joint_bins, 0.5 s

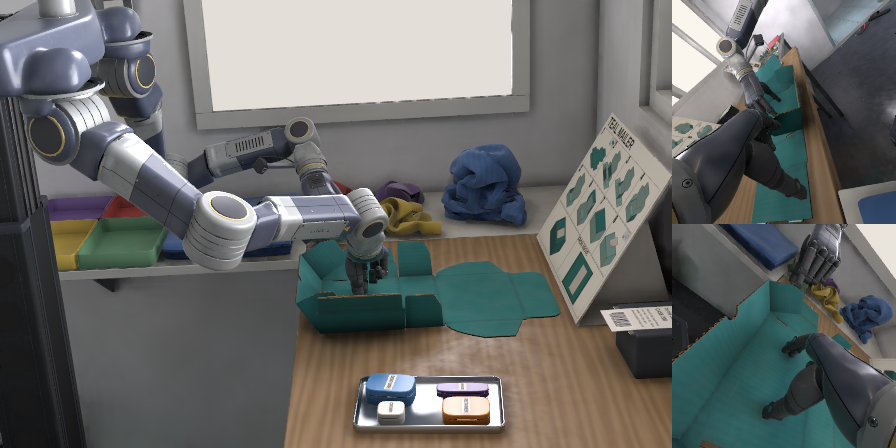R joints 23 62 -90 61 100 -55 -65, 515 -13 16, 1 2 -100, -1 100 1, 88, tips 15 -5 124, 24 98 125, 6 99 125, -10 40 66, -21 39 60. L joints 66 28 -62 89 74 -86 -78, 444 183 56, 14 -21 -97, -19 95 -23, 68, tips 15 10 124, 15 -103 125, 6 -44 74, -10 -40 66, -22 -39 60. Torso joints 621. Base. Camera 538 -1770 810, -3 94 -34, 100 1 -6

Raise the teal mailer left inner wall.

126 126 129 124 128 129 125 236 128 128 128 128 128 128 128 128 128 128 128 128 128 128 128 111 153 131 97 146 126 117 118 128 115 124 128 141 124 128 128 128 128 128 128 128 128 128 128 128 128 128
